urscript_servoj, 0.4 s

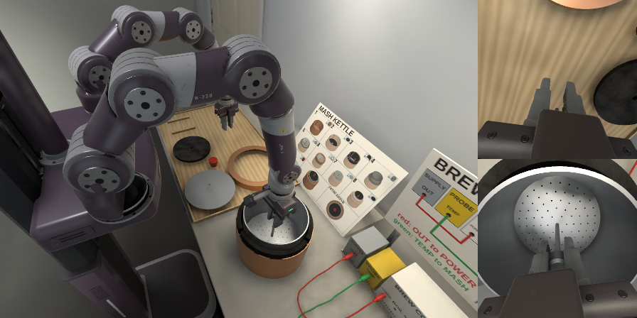R joints 8 40 35 91 0 14 -16, 423 -240 153, 0 0 -100, 14 -99 0, 21. L joints 16 59 28 68 1 25 -96, 488 307 101, 0 0 -100, -98 -18 0, 22. Torso joints 928. Base. Camera 151 -585 819, 29 65 -70, 91 -40 0
servoj([0.1410, 0.6927, 0.6109, 1.5916, 0.0038, 0.2418, -0.2823]) # right
rq_move(197) # right
servoj([0.2734, 1.0254, 0.4956, 1.1844, 0.0093, 0.4343, -1.6738]) # left
rq_move(196) # left
set_torso([0.928])
set_base([0.000, 0.000, 0.0000])

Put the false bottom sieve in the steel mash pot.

servoj([0.1428, 0.7477, 0.6227, 1.5549, 0.0053, 0.2108, -0.2857]) # right
rq_move(224) # right
servoj([0.2731, 1.0268, 0.4948, 1.1830, 0.0090, 0.4359, -1.6732]) # left
